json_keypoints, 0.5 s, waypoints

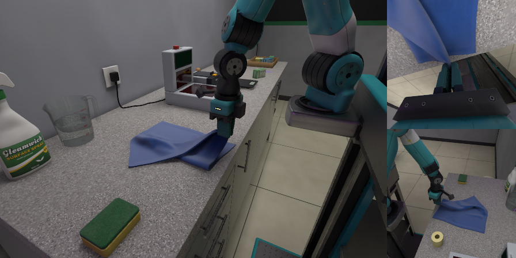R 459 71 993, -1 -1 -100, -15 -99 1, 6. Camera 303 566 1275, 41 -78 -47, -89 -46 -1
{"arm": {"points": [459.6, 72.0, 1113.3, 460.5, 84.2, 993.2, 456.7, 58.4, 993.4]}}

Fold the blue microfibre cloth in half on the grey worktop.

{"arm": {"points": [458.8, 56.9, 1106.0, 459.9, 69.6, 985.9, 455.9, 42.4, 986.1]}}
